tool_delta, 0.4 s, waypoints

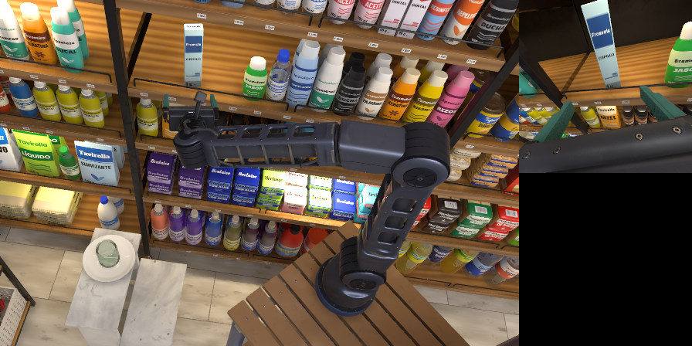R -59 1010 887, -11 33 94, 99 1 12, 110. Camera 2377, 11 83 55, 99 -13 0

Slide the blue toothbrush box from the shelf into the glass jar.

R557516554501508499500
